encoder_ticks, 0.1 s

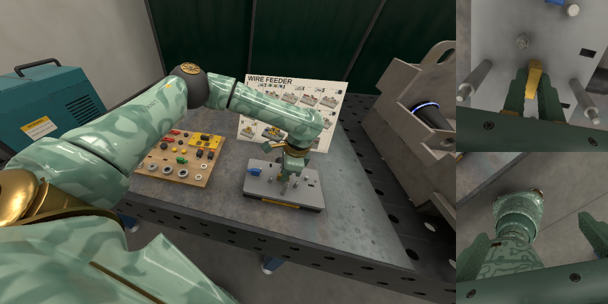R joints 135 50 -88 123 -98 126 -147, 334 -195 333, 0 0 -100, 0 -100 0, 110. L joints 106 18 -110 87 123 -87 23, 516 72 74, 0 0 -100, 93 36 0, 15. Torso joints 306. Base. Head 35 44. Camera 146 47 495, 59 41 -70, 57 -82 0
3588,2618,1042,3452,937,3482,374,110,3250,2255,797,3036,3449,1061,2305,15,306,0,0,2048,2446,2549

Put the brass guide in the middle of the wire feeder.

3589,2618,1042,3452,937,3482,374,110,3251,2255,798,3036,3450,1061,2306,28,305,0,0,2048,2446,2549
